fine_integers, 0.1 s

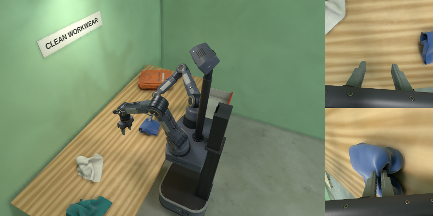R 426 -96 861, -3 68 -73, 3 -73 -68, 8. L 430 234 1061, 8 -2 -100, -20 -98 1, 50. Base. Camera -221 1014 2184, 32 -66 -68, -91 -42 -1
42575,-9645,86122,-23944,-504,239,849,42973,23378,106127,31094,-3160,1295,5031,0,0,0

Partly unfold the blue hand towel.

42620,-11680,84261,-24215,-536,186,417,42987,23389,106165,31087,-3160,1301,5031,1,-21,-1
